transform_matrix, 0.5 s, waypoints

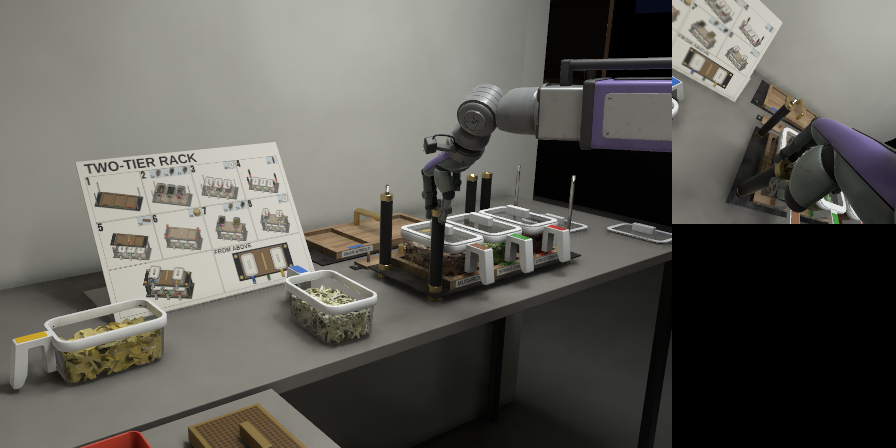R 555 380 971, 2 -2 -100, 99 14 1, 18, tips 14 29 122, 23 61 123, 6 64 123, -7 28 64, -17 31 57. Base. Camera -539 804 1274, 94 -20 -27, -21 -98 0
matrix: -0.142 0.990 0.017 0.555 0.990 0.143 -0.020 0.380 -0.022 0.014 -1.000 0.971; gripper: 0.018; thumb: 0.014 0.029 0.122; index: 0.023 0.061 0.123; middle: 0.006 0.064 0.123; ring: -0.007 0.028 0.064; little: -0.017 0.031 0.057
base: 0.000 0.000 0.000

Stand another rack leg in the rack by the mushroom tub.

matrix: -0.142 0.990 0.018 0.555 0.990 0.142 -0.019 0.380 -0.022 0.015 -1.000 0.969; gripper: 0.030; thumb: 0.014 0.022 0.122; index: 0.023 0.070 0.123; middle: 0.006 0.072 0.123; ring: -0.008 0.028 0.068; little: -0.017 0.031 0.060
